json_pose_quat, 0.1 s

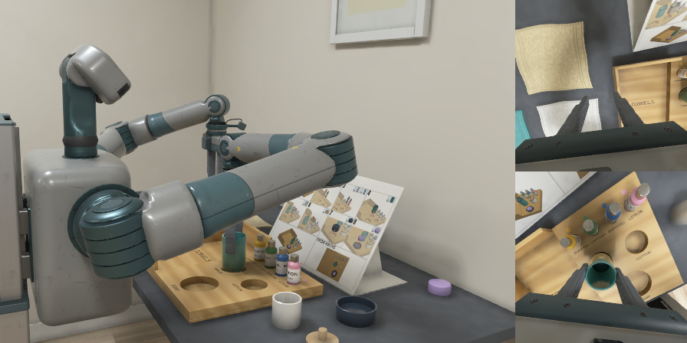R 448 120 896, 0 0 -100, -65 -76 0, 63. L 540 453 979, 0 1 -100, -1 -100 -1, 60. Base. Camera -102 -1007 1324, 47 86 -18, 88 -47 3
{"right": {"position": [0.448, 0.120, 0.896], "rotation": [0.000, -0.939, 0.344, 0.001], "gripper": 0.063}, "left": {"position": [0.540, 0.453, 0.979], "rotation": [0.003, -1.000, 0.003, 0.001], "gripper": 0.060}, "base": [0.000, 0.000, 0.000]}

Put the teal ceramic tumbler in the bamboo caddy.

{"right": {"position": [0.448, 0.119, 0.889], "gripper": 0.057}}
